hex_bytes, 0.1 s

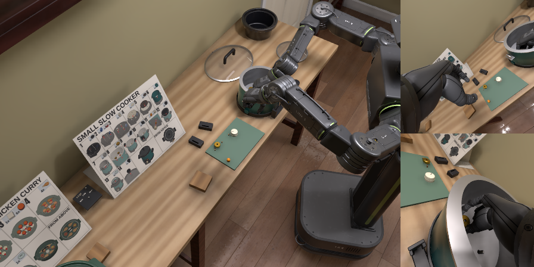R 255 1332 1197, -2 99 -15, -99 0 11, 6, tips -1 26 105, 28 52 105, 5 38 59, -9 35 52, -18 34 47. L 184 1080 928, 1 100 1, 76 0 -65, 20, tips 13 -17 104, 13 -62 105, 6 -37 62, -9 -34 55, -19 -34 49. Base. Camera 1399, 0 80 60, 100 0 0

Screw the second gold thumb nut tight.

800800800800800800FFF8138257F27E37DC7F1800800800800800800800800800800800800800800800C1A800800800800800800800800800800800800800800800800800800
